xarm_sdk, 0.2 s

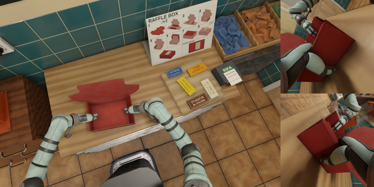R 467 -140 31, 29 8 -95, 18 97 14, 23, tips 13 30 105, 18 66 106, 3 66 107. L 505 90 15, 25 -17 -95, 15 98 -14, 22, tips 13 -22 104, 17 -57 105, 3 -57 106. Base. Camera 256 -112 1010, 28 -10 -95, -33 -94 1
right.set_servo_cartesian([466.6, -140.0, 31.4, 171.7, 15.8, 167.2])
right.set_gripper_position(240)
right.move_thumb(13.0, 30.4, 105.3)
right.move_index(18.1, 66.0, 105.9)
right.move_middle(3.2, 65.7, 106.8)
left.set_servo_cartesian([504.7, 90.4, 14.9, -171.9, 15.5, 173.4])
left.set_gripper_position(233)
left.move_thumb(12.7, -22.0, 104.2)
left.move_index(17.3, -56.7, 105.4)
left.move_middle(3.3, -56.7, 105.5)
base.move(0.0, 0.0, 0.0)

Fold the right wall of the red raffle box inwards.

right.set_servo_cartesian([468.3, -139.0, 30.7, 171.7, 15.7, 167.2])
right.set_gripper_position(81)
right.move_thumb(13.7, 44.3, 100.6)
right.move_index(17.9, 59.1, 105.2)
right.move_middle(3.3, 59.3, 105.5)
left.set_servo_cartesian([506.8, 92.6, 4.0, -171.6, 15.7, 173.3])
left.set_gripper_position(351)
left.move_thumb(10.8, -10.6, 105.4)
left.move_index(17.2, -56.6, 105.4)
left.move_middle(3.3, -56.6, 105.5)
base.move(0.0, 0.1, 0.0)
